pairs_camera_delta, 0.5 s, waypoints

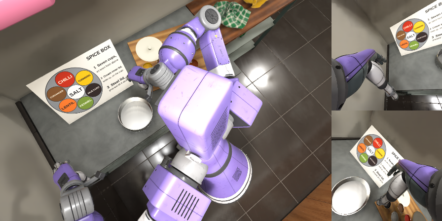R -118 -109 820, -5 25 97, -83 -54 10, 56, tips 15 -2 124, 15 94 125, 6 44 74, -10 40 67. L -316 222 685, -5 25 97, 84 54 -9, 96, tips 15 12 123, 21 -106 124, 4 -106 125, -13 -107 122. Base. Camera 1060, 5 -25 -97

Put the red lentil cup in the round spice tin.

R: position x=+89 y=-102 z=+152 rotation rx=-0.4 ry=+1.0 rz=+3.9 grip=-8 thumb thumb_x=+0 thumb_y=+4 thumb_z=+0 index index_x=+0 index_y=-4 index_z=+0 middle middle_x=+1 middle_y=+0 middle_z=+0 ring ring_x=+0 ring_y=+0 ring_z=-1 | L: position x=+0 y=+0 z=+0
